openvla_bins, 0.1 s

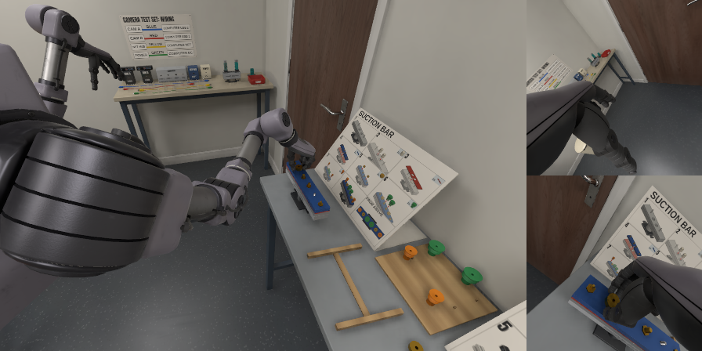R 131 -33 885, -1 79 61, 95 -19 27, 23, tips 14 26 125, 22 65 125, 5 63 124, -12 42 57, -27 39 52. L -557 -337 873, -1 79 62, -35 58 -74, 96, tips 15 12 123, 26 -105 124, 5 -106 125, -16 -106 122, -40 -102 103. Base. Camera 623, 1 -79 -62

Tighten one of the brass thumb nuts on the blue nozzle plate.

128 128 128 129 95 102 86 128 126 128 128 129 128 128 130 128 128 128 130 128 128 130 128 128 128 128 128 128 255 128 128 128 128 128 128 128 128 128 128 128 128 128 128 128 128 128 128
